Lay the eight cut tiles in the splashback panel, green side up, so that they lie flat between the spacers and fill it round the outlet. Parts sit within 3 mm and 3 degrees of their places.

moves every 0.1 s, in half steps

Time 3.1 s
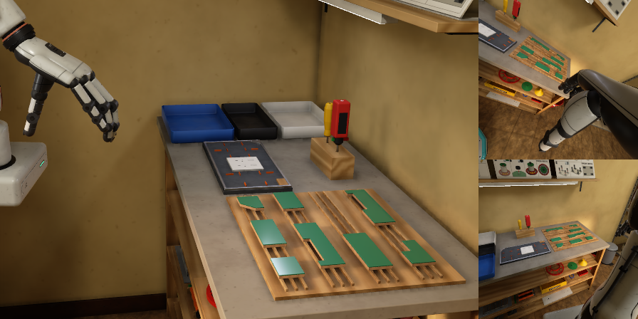C520 R417606581499600500600501501137t521485675i530648677m506649678r482650673l460647646e336523664

hold
Ri499500500m500498500
Ri497500500m500473498r500485502l500497502
Ri494500500m501437479r501441491l502469509
Ri493500499m502422446r502416458l509424494
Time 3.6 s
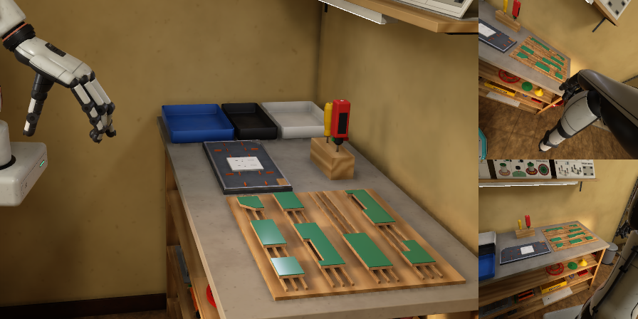C520 R417606581499600500600501501120t521485675i526648677m506602667r483610671l461628653e336523664

Rm503443438r503427424l511413455
Rm502475455r501466432l506444432
Rm501495482r501493463l502483450
Rm500498491l501500480
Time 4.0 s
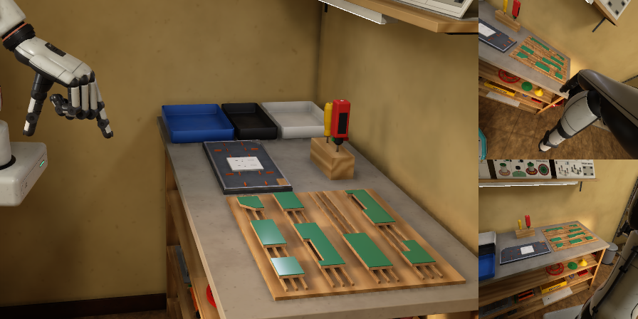C520 R417606581499600500600501501097t521484675i522643678m509562611r485557595l469555590e336523665

Rm500500494r501500498l501501494
Rl501501496 B504498500
Rl500501496 B514493500
B528487500
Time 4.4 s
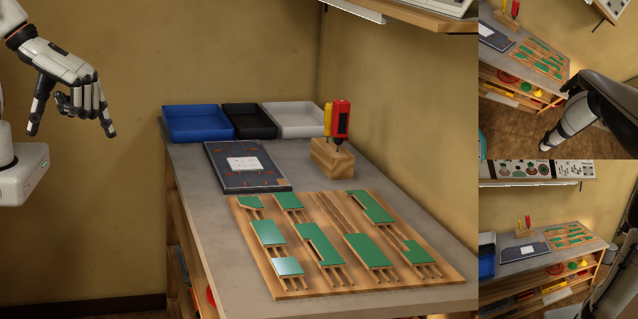C520 R420605580500600500600500501097t521484675i522643678m509562606r486557594l470555585e339523663

R506502498 B540481500
B548477500
B551475500
B549477500
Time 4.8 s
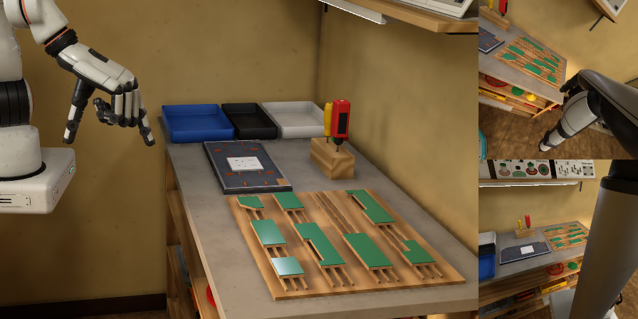C520 R442606570499600501600501501097t521484675i522643678m509562606r486557594l469555585e359523654

B544479500
B534484500
B522490500
hold
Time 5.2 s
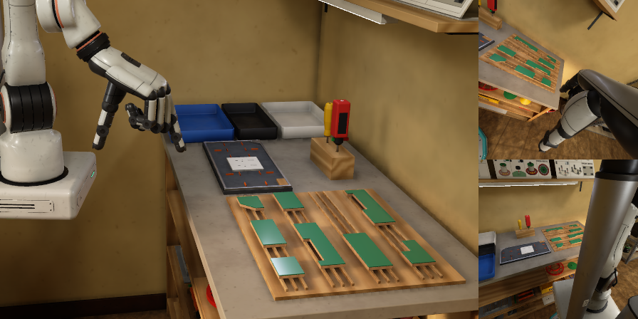C520 R456606564498600501600502501097t521484675i522643678m509562606r486557594l469555585e375523647

hold
hold
hold
hold
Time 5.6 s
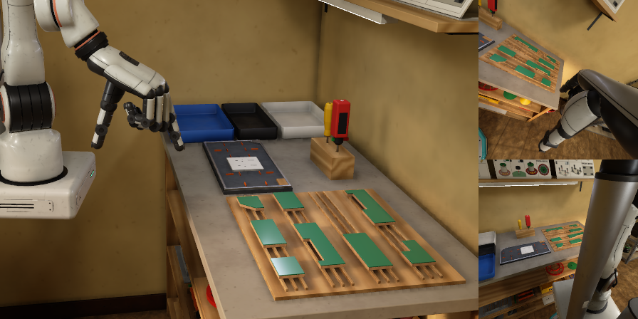C520 R455606564499600501600501501097t521484675i522643678m509562606r486557594l469555585e375523647

hold
hold
R514506508t500503501i499499500
R532512515t500508501i499493500
R554522525t500511501i500491500
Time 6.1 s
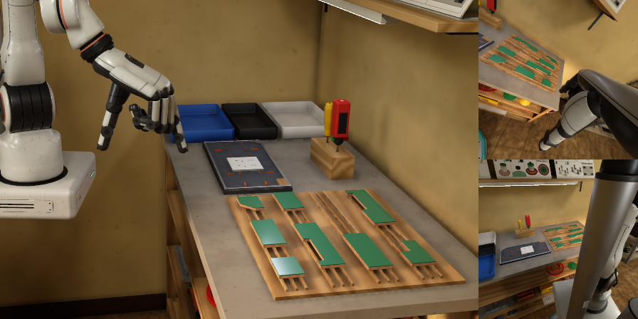C520 R458607566499600501600501501092t522487676i521639679m509562606r486557594l469555585e375523647

R573528533500498500500t500512500i500492499
R595538540t500512500i500492499
R611546548498496498500t500513500i500489500
R619548552498494496500t500513500i500488500
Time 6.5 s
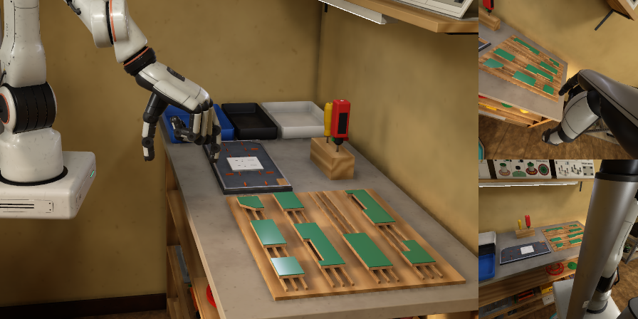C520 R478616574497600501600503503070t522503677i521627678m509562606r486557594l469555585e380523641

R617546550500494496500t500512500i500488500
R617548550500494496500t500512500i500489497
R613550548498494494500t500510498i500488489
R615554550498492494500t500510493i501488482
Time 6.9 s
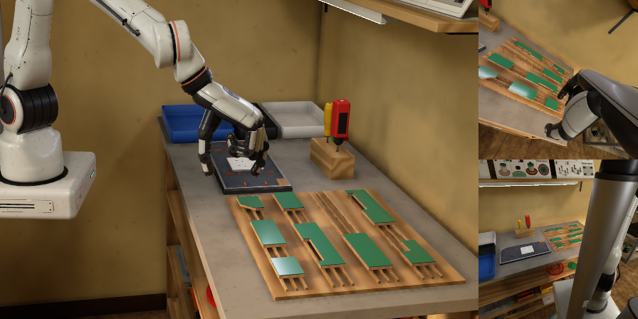C520 R503626585497600501600503508047t522518676i521611674m509562606r486557594l469555585e394526633

R613558550500492494500t500510485i502489482
R609560548500494494500t501508484i501497491
R607564548500494494500t500503492i501497496
R605572546500492496500t501505492i500499499
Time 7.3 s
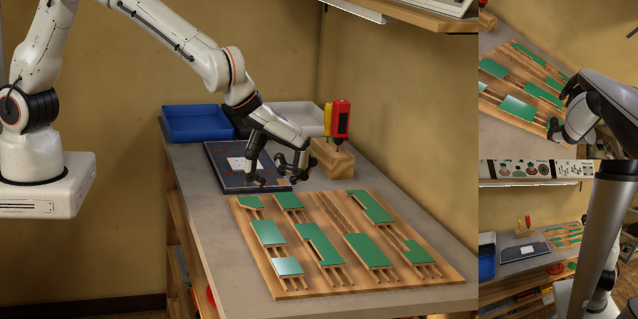C520 R527640595497600501599503514031t523529660i523601658m509562606r486557594l469555585e413534628

R599580540500492494500t501507493i500498500m500500499r500500499l501500499
R589590538500494494500t500501496i500500499l501500500
R571592533500494494500t500499502i501498499
R546584523t500503502i501494497m500500497r500501497l500501497
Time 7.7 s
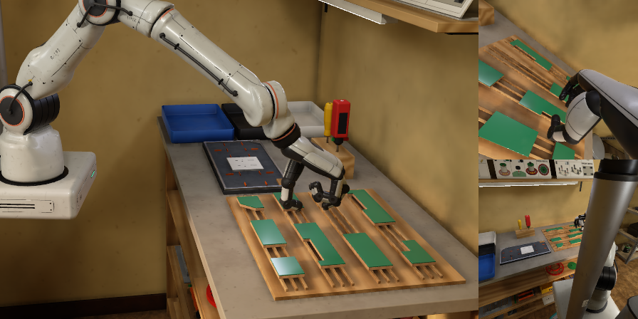C520 R547660603497600501598503520028t523532656i524600656m509562605r486557593l470555585e431547625

R528574514t501501499i500501500m500500501r500501500l500501500
R512554504m500500501r500500501l500500501
R504532500498500496500i499504501
R500514500
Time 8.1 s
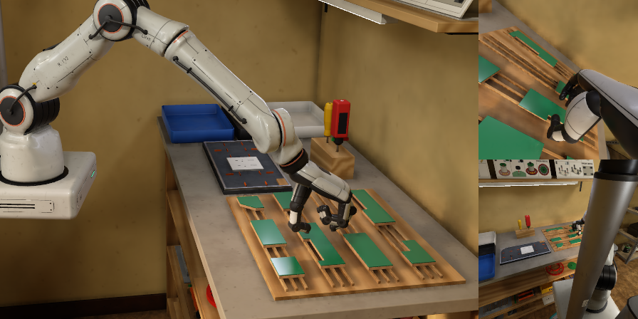C520 R551673605498600500598502520026t524533655i524600656m509562605r486557594l469556585e437554624

hold
hold
hold
hold
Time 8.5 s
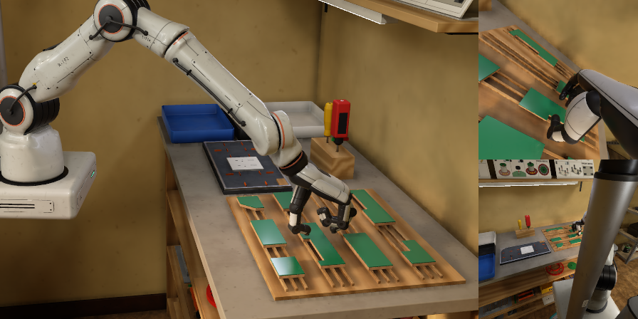C520 R551673605499600500598501520027t524533655i523600656m509562605r486557594l469555585e437554624

hold
R496496500
hold
hold
hold
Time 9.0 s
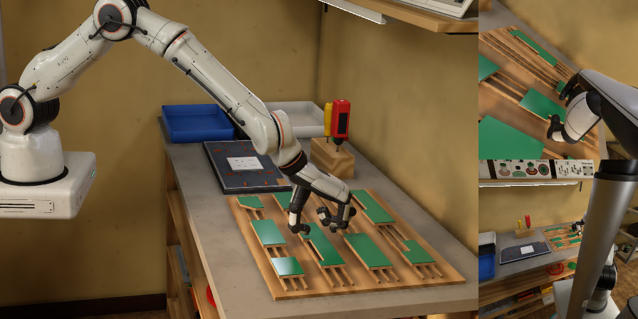C520 R551673605499600500598501520027t524533655i523600656m509562605r486557594l469555585e437553624

R496512504
R494524506
R496524504
R498512500
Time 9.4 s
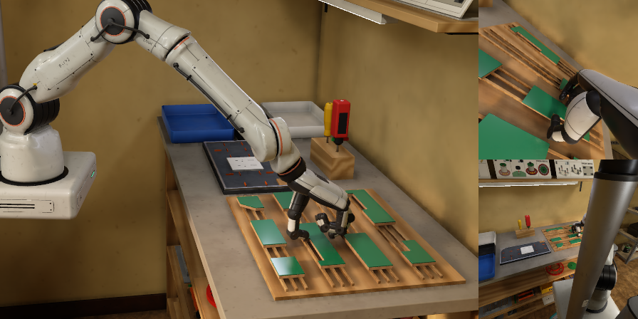C520 R550677606499600500598501520027t524533654i523600656m509562605r486557594l469555585e438555624

hold
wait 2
R498504502t500507500i500495500
R498506502
hold
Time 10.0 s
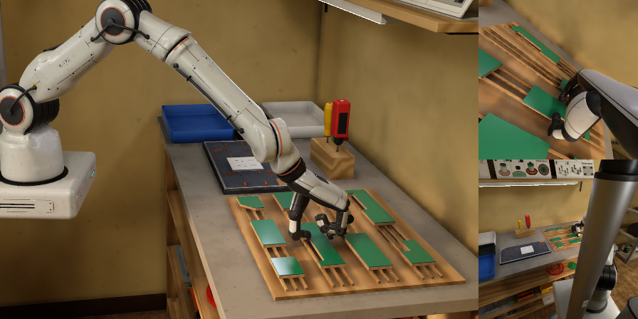C520 R550678606499600500598501520019t524539653i524596656m509562605r486557594l469555585e439555623

Ri500495500
Rt500496501i501495500
Ri500499500
Rt500501500i501497498m500500499r500500499l501500499
Rt500504499i501495497m500500495r500500496l501500496
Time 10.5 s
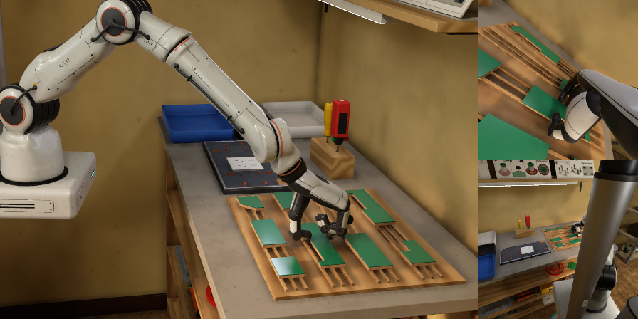C520 R550678606499600500598501520018t524538653i524594656m509562605r486557594l470555585e439555623

Rt500502501i500497499
Rt500503500i500494498m500500495r500500496l501500496
Rt500504500m500500496r500501496l501501497
Ri501493498m500500496r500501496l501501497
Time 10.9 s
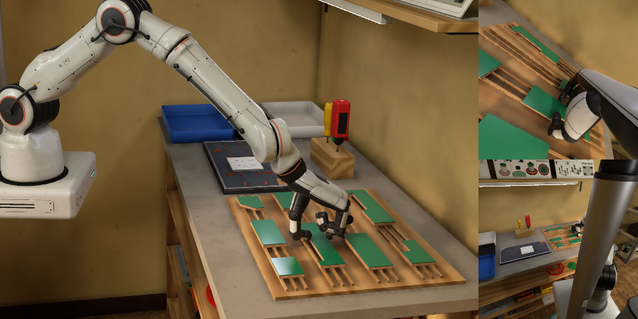C520 R550678606499600500598501520018t524539653i524594656m509562599r486557589l470556580e439555623

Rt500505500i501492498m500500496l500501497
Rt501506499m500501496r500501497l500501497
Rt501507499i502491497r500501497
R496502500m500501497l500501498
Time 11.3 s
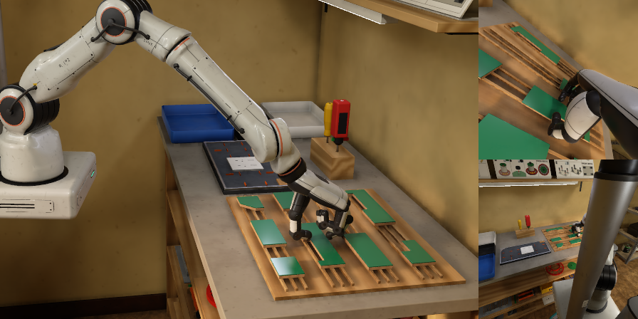C520 R550677606499600500598501520018t524539653i524594657m509563594r486558585l470557576e439555623

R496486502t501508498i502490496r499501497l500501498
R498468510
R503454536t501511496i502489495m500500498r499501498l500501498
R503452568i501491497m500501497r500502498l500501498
